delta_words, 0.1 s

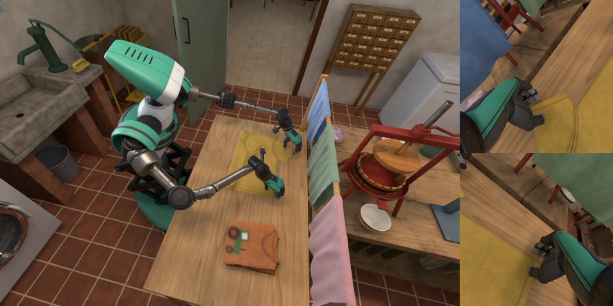R 248 896 527, 0 100 0, 97 0 -22, 27, tips 15 26 124, 21 68 125, 4 68 125, -12 69 121, -28 71 109. L 383 896 792, 0 100 0, -81 0 59, 31, tips 15 -24 124, 21 -70 125, 4 -70 125, -13 -70 122, -28 -72 109. Base. Camera 1732, 4 76 64, 100 -5 0

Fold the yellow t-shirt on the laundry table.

R down 12 away 1 tipaway 0 open 1t500500500i500501500m500500500r500499500l500501500 L down 12 tipaway 0 open 1t500501500i500500500m500500500r500500500l500500500 B500500500
